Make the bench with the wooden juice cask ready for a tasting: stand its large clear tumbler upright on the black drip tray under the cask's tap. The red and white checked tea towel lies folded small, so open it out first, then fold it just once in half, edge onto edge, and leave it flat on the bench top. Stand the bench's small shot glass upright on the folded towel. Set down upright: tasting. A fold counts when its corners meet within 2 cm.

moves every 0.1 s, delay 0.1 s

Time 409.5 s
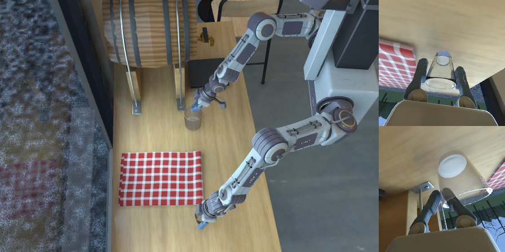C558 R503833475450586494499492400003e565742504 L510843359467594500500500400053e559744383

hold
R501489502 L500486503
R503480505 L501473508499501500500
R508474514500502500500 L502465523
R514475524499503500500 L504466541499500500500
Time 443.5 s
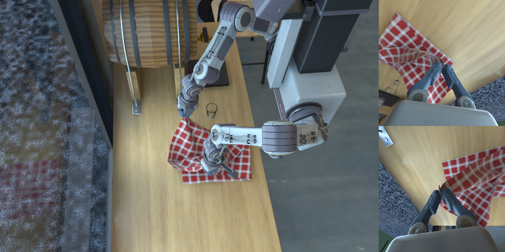C558 R493801448481598498598519505002e538717489 L519808390499600500413499451002e558712371

R469429496499499525500 L470436457493517520500
R469428496498499525500 L461427453492512526500e550483488
R469427496498499525500 L455421452492509530500
R469427496498499525500e522484501 L451418451492507532500e540496485
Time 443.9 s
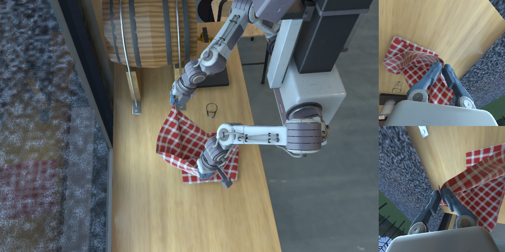C558 R484779446457590496590544506002e546708490 L510789377478597496408477469002e571705369

R470427496499499525500e518488501 L450416451492507532500e531508476
R470427496498499526500e512492501 L449415451492506533500e521517470
R470427496498500526500e509494500 L450415451492506533500e513519472
R470426496498500526500e507496498 L450414451492506533500e506515480
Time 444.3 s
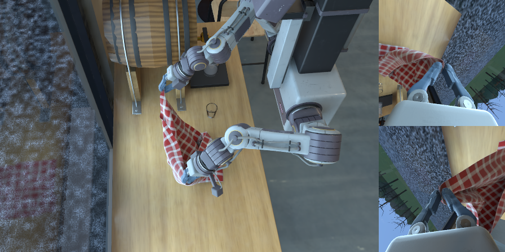C558 R475756445435575494575566506002e553704490 L495763363446584492418446480002e582706362

R470426496499499525500e504499497 L450414451492506533500e500511488
R471428496499499525500e500502496 L451415452493505532500
R474437497499499522500e497504497 L455422456493505530500
R479449498499500518500e495505497 L462433462494504526500
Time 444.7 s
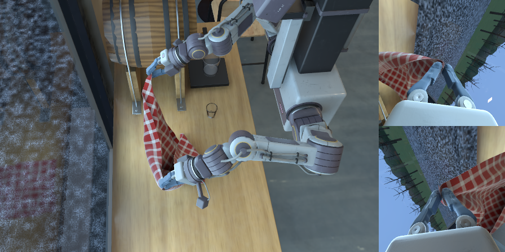C558 R466733444417556492556583505002e554703490 L480737348421561491440421490002e583710358

R486467499499500512500e495504498 L474454474495503519500
hold
hold
hold
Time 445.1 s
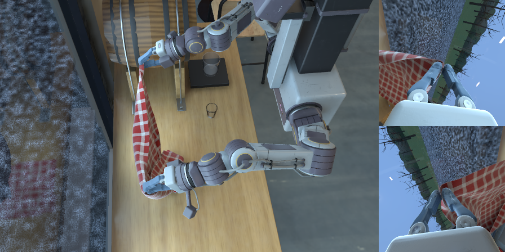C558 R461723443411545491544589504002e553704489 L472723340411545491455411496002e579711357

L499499500
hold
hold
R500500500
